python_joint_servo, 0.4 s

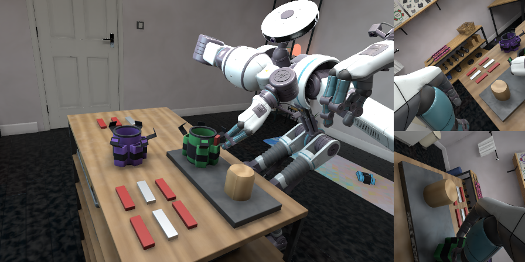R joints 137 -18 -93 90 53 -95 54, 601 394 118, 38 -43 -82, 75 66 0, 11, tips 21 36 153, 23 79 155, 9 56 79. L joints 27 76 59 106 83 -104 4, 498 671 304, 0 0 -100, -100 0 0, 19, tips 22 -31 154, 22 -86 155, 8 -54 93. Torso joints 287. Camera 980 1054 463, -34 -86 -39, -94 33 10
right.servo_j([2.390, -0.311, -1.631, 1.568, 0.919, -1.658, 0.941])
right.gripper.move(0.011)
right.move_thumb(0.021, 0.036, 0.153)
right.move_index(0.023, 0.079, 0.155)
right.move_middle(0.009, 0.056, 0.079)
left.servo_j([0.474, 1.320, 1.026, 1.847, 1.456, -1.821, 0.063])
left.gripper.move(0.019)
left.move_thumb(0.022, -0.031, 0.154)
left.move_index(0.022, -0.086, 0.155)
left.move_middle(0.008, -0.054, 0.093)
torso.move(0.287)

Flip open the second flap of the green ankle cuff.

right.servo_j([2.386, -0.313, -1.634, 1.567, 0.917, -1.656, 0.943])
right.gripper.move(0.000)
right.move_thumb(0.022, 0.044, 0.151)
right.move_index(0.024, 0.072, 0.153)
right.move_middle(0.009, 0.056, 0.078)
left.move_thumb(0.022, -0.030, 0.154)
